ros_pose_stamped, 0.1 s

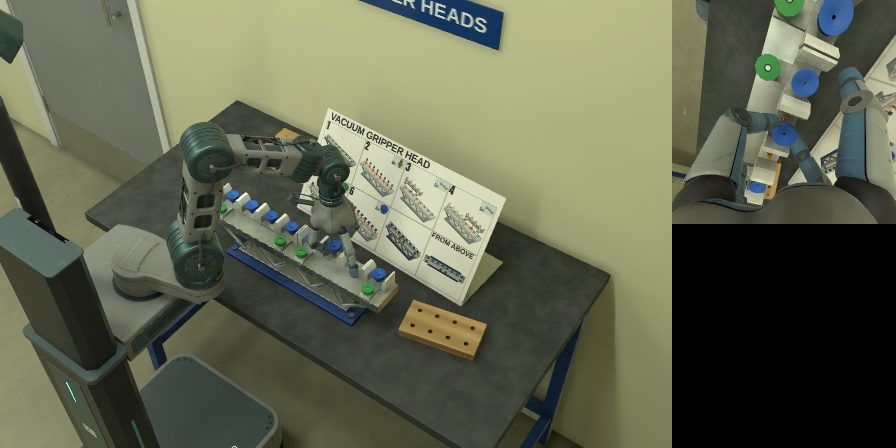R 380 -337 155, 0 0 -100, 91 -41 0, 22, tips 0 -20 156, 98 0 156, 0 21 156, -97 0 156. Base. Camera -648 -1170 1579, 55 44 -71, 60 -80 -3
pose: {position: {x: 0.3798, y: -0.3366, z: 0.1548}, orientation: {x: -0.839, y: -0.544, z: -0.001, w: 0.001}}
gripper: {position: 0.0223}
thumb: {thumb_x: 0.0000, thumb_y: -0.0203, thumb_z: 0.1559}
index: {index_x: 0.0979, index_y: 0.0000, index_z: 0.1558}
middle: {middle_x: 0.0000, middle_y: 0.0210, middle_z: 0.1564}
ring: {ring_x: -0.0975, ring_y: 0.0000, ring_z: 0.1556}
base: {forward: 0.0000, left: 0.0000, turn_left: 0.000}

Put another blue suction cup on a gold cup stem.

pose: {position: {x: 0.3790, y: -0.3359, z: 0.1525}, orientation: {x: -0.839, y: -0.544, z: -0.001, w: 0.001}}
gripper: {position: 0.0076}
thumb: {thumb_x: 0.0000, thumb_y: -0.0013, thumb_z: 0.1459}
index: {index_x: 0.0975, index_y: 0.0000, index_z: 0.1560}
middle: {middle_x: 0.0000, middle_y: -0.0115, middle_z: 0.1354}
base: {forward: 0.0001, left: 0.0000, turn_left: 0.000}
